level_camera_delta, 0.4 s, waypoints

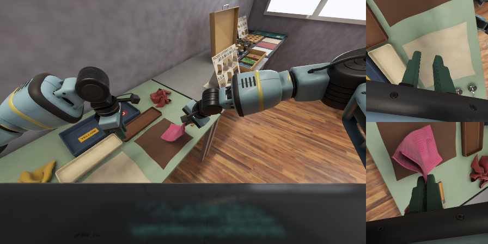R 17 448 395, -40 86 33, -67 -51 54, 3. L -231 381 280, -1 100 0, 26 0 -96, 21. Base. Head 0 49. Camera 1437, 0 75 66, 100 0 0

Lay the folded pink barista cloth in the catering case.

R491439511481496475497 L500500500 B500500500
